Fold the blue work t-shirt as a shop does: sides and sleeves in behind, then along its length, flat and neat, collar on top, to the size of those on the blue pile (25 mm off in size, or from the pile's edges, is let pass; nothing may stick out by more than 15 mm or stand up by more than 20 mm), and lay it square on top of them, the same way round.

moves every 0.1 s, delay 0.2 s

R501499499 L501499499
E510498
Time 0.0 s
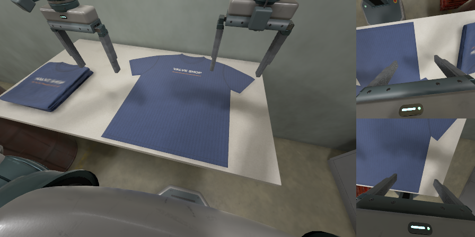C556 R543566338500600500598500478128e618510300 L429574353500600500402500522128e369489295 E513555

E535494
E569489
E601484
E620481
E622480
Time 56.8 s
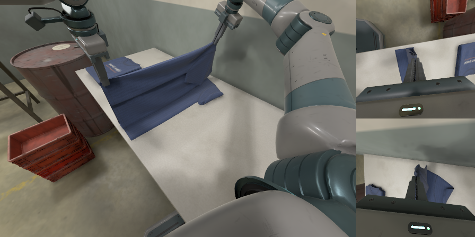C548 R552569460483591538561541432004e590531356 L433569354486598515435479573004e388500277 E472547

hold
hold
hold
hold
hold
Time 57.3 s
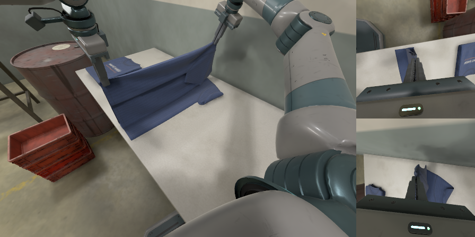C548 R552569460483591538561541432004e590531356 L433570354486598515435479573004e388500277 E472547

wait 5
R497498501501500501500 L497499501
R495499504 L495500503
R494501505 L494501504
R494503504501500501500 L495503503
R499506499 L499506499
R504509494501500501500 L504508493501500501500
R509512488501500501500 L508511488502500502500
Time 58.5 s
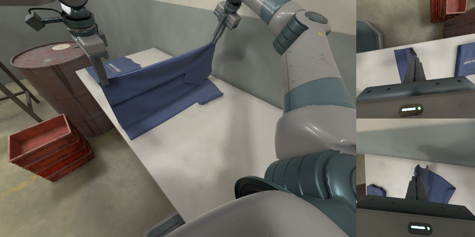C548 R551570462482590539561542432004e588532357 L432570355486598515435480573004e388501277 E472547

R512514485 L511514485503500502500
R514516482501500502500 L513517483503499502500
R515518481 L514519482503500502500e502500502
R516520480501499502500 L515521481503500502500e504499503
R517521479500499502500 L516521479502500502500
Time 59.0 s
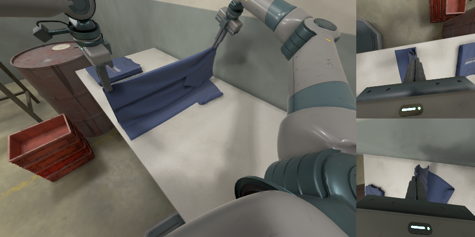C548 R554575459481590540560543433004e596535354 L435575352484597518435476572004e387502277 E472547

R518522478500499502500 L517522479502500502500
R518522478 L517522478502500502500
R517522479501499502500 L516522479503500503500
R516521479 L516521480503500503500
R515519480501500502500 L515520481503500502500
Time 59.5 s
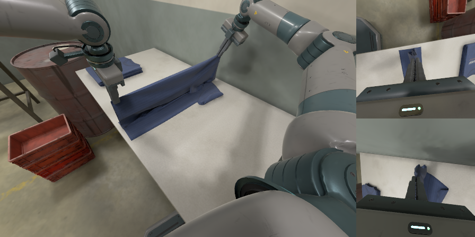C548 R560584451478589540560545433004e609541347 L441584345481596521436472571004e389501278 E472547

R515518482500500502500 L514518482502500502500
R513515484 L511516484502500502500
R511512486 L509514486e509500506
R507508490 L507509490
hold
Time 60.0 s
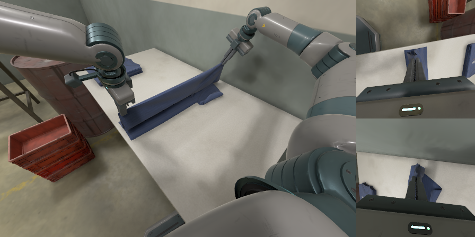C548 R567592444476588541559547434004e619546341 L447592338478594524437467570004e391502280 E472547

hold
hold
hold
hold
hold
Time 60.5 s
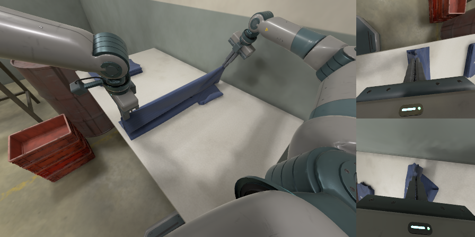C548 R568595442476588541559547434004e621547339 L449595336478594525437466570004e393501281 E472547

hold
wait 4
R503504494501500501500 L503505494501500501500
R508510490 L507510490502500501500
R512515486501499501500 L511515486503500502500
R514516484 L513517485503500502500
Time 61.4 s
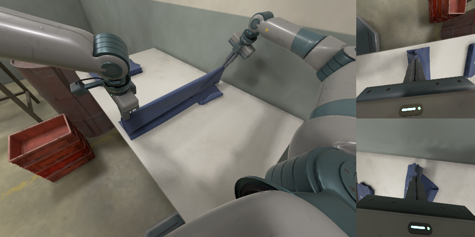C548 R569595442476588541559547434004e622547338 L449595335477594525437466570004e394501281 E472547

R513516484500499502500 L513517484502500502500
R513516484 L512518484502500502500
R512517484 L512517484502500502500
R513517483501500501500 L512518484502500502500
R513517483 L512517484502500502500
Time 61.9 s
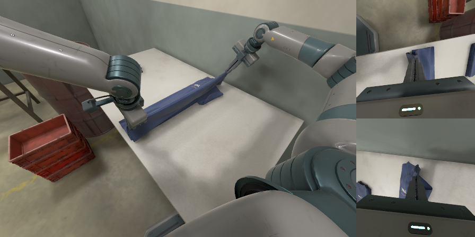C548 R574602436474587541558548435003e628550332 L454602330475593528438462569004e398503285 E472547

R513517484501499502500 L513518484502500502500
R513517484 L513517484502500502500
R512517484 L513518484502500502500
R513517484500500502500 L512517484503500502500e522507513
R513517484 L512518484e523506512
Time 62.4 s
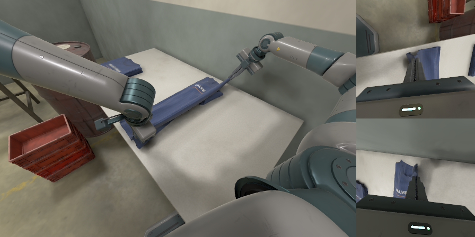C548 R579609431472587541558550435003e634553326 L459609324472591531439458568004e404505290 E472547

R513516484501500502500 L512517484502500502500e524508513
R513517483 L513518484502500502500e524511514
R513517484501499501500 L513518484502500502500e525513514
R512517484 L513518484502500502500
R513517484500499501500 L512517484503500502500
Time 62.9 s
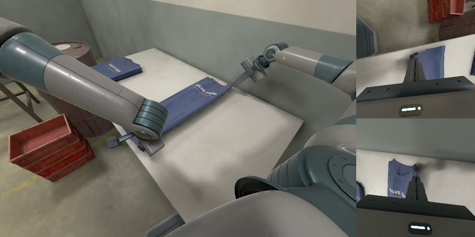C548 R584617425470586542557551436003e639554319 L464617319470589533441455567004e413508295 E472547

R513517484500500502500 L512517484
R513516484 L512517484503500502500
R512516484501500502500 L512517484
R510514486 L511515486
R509511489 L509512489
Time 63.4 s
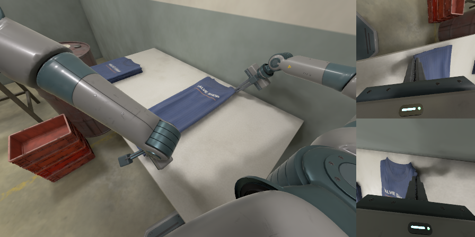C548 R589624419468585542557552436003e642555313 L469624313468587536442451565004e423513300 E472547

R506507492 L506509491
R504505493 L504506494
L502503496
hold
hold
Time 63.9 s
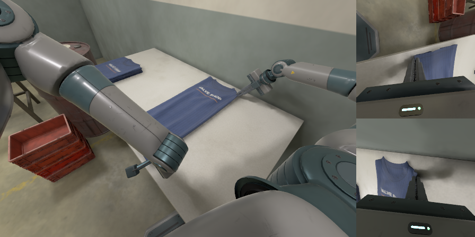C548 R592628415467585542556553437004e644555309 L472628310467587537442451565004e429517303 E472547

R500499499
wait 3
R501499497 L501500497e501505502
R503499495 L502500496e500510503
R504500493 L503501494e497516505
R505500493e502504496 L504501494e498517505
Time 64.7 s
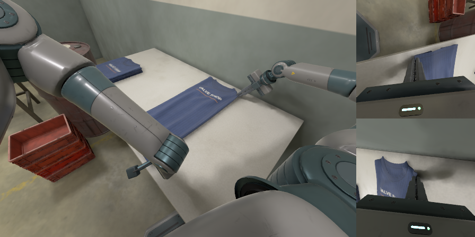C548 R592629415467585542556553437004e645555309 L472629309467587537442451565004e430518303 E472547

R504499493 L503500494e501513503
R504499494 L503500495e503508502
hold
R502499497
L500499498
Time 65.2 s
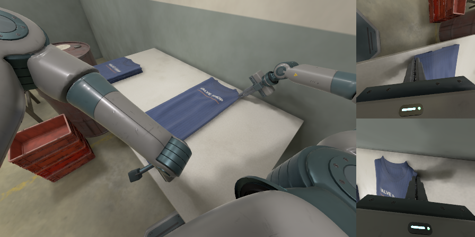C548 R594629413467584542556553437004e646556306 L474629308467587537442450565004e429523305 E472547

hold
hold
R501497497500500500510 L501497497500500500511
R503495496500500500522 L502496496500500500523
R504492494 L504494494
R506492492500500499515 L505492493501500500513
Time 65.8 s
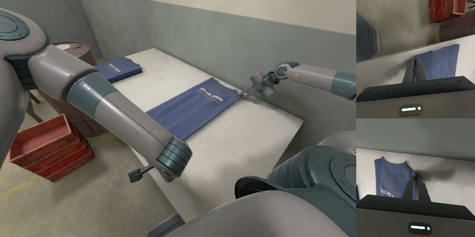C548 R595629413467584542556554437024e646556306 L474629307467587537442451565022e429523305 E472547

R506489491 L507490491
R507488490500500500512 L507490490500500500507
R508481489 L507491491496500497500
R508476488499499499504 L506490492492500494506
R503471487494499495500 L505480493489500490500
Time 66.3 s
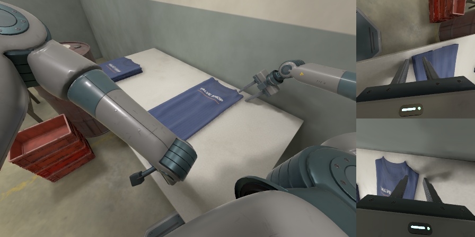C548 R597626410468585542556553437052e648556302 L476626305467587537442450565047e432521304 E472547

R496468486489500490500 L503467494486500487504
R487461484484500486500 L501451497484500485500
R482456481483500484500 L499443499483500484500
R484463484487500487500 L499453500487500488500
hold
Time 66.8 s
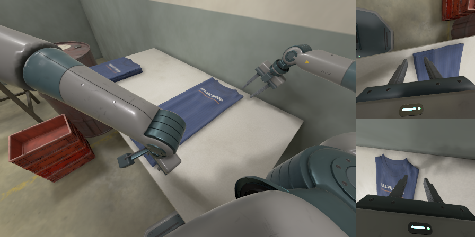C548 R597614405476592532561540432056e647555303 L478615303480596522436471571057e417517300 E472547

L501488499497500497500
R500496498
R500498499499500500500
hold
hold
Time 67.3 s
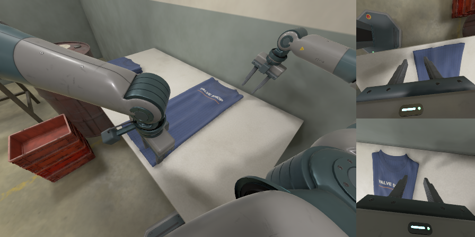C548 R594607402485596524564528429056e644553311 L478605303489599513434483574057e405514294 E472547

hold
hold
R495498496500497500500 L498499502500502500500
R489498494500493499500 L496499507499503500500
R484498491500490498500 L495499511499505500500
R480498490501488498500 L494499514499506500500
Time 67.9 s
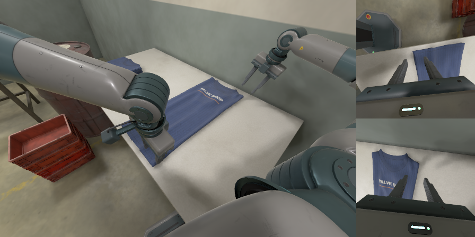C548 R593607402484596523565528429056e643553311 L478605303489599513435483574057e404514294 E472547

R479498488500487498500 L494499515499507500500
R478497487500485498500 L493498517499507500500
R476497486500484497500 L493498518499508500500
R474497486500483497500 L492499520499508500500
R472497486500482497500 L492499521499509499500
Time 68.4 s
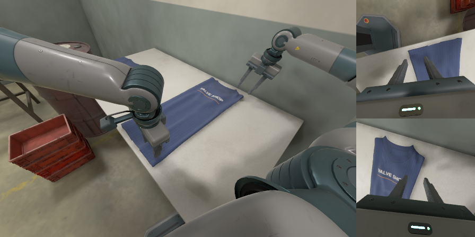C548 R586607398483596520577526442056e643553313 L476605310490599512441485580057e401516294 E472547

R471498485500481497500 L491499522499509499500
R470498484500480497500 L491499523499510499500
R470498483500480497503 L490499523499510500503
R469498483500479497500 L491499524499511500500
R468498483500478497500 L490499525499511500500
